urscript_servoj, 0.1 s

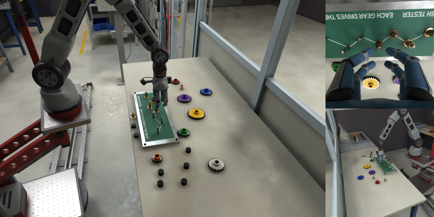R joints 20 27 121 0 32 -97, 707 -161 922, 0 0 -100, 22 98 0, 27, tips 19 -21 147, 18 22 147, -18 19 146, -18 -19 146. Torso joints 430. Base. Camera 358 -970 1548, 33 73 -60, 91 -41 0
servoj([0.3531, 0.4696, 2.1081, -0.0035, 0.5618, -1.7002])
rq_move(201)
set_thumb([0.019, -0.021, 0.147])
set_index([0.018, 0.022, 0.147])
set_middle([-0.018, 0.019, 0.146])
set_ring([-0.018, -0.019, 0.146])
set_torso([0.430])
set_base([0.000, 0.000, 0.0000])

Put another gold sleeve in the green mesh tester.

servoj([0.2600, 0.4633, 2.0906, -0.0028, 0.5885, -1.6088])
rq_move(202)
set_thumb([0.019, -0.020, 0.147])
set_index([0.018, 0.021, 0.147])
set_middle([-0.018, 0.020, 0.146])
set_ring([-0.018, -0.020, 0.146])
set_base([0.000, 0.000, 0.0002])
